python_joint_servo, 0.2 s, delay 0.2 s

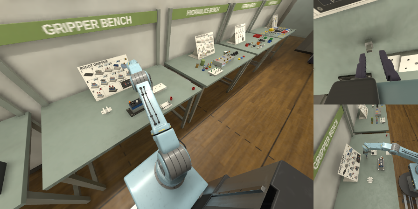R joints 13 63 -12 46 -9 78 -44, 747 -202 81, 10 0 -99, -1 -100 -1, 30. Torso joints 458. Base. Camera 3 135 666, 54 -42 -73, -62 -78 0
arm.servo_j([0.225, 1.104, -0.201, 0.801, -0.153, 1.368, -0.772])
arm.gripper.move(0.030)
torso.move(0.458)
base.move(0.000, 0.000, 0.000)

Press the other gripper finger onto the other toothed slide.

arm.servo_j([0.226, 1.112, -0.195, 0.813, -0.145, 1.341, -0.772])
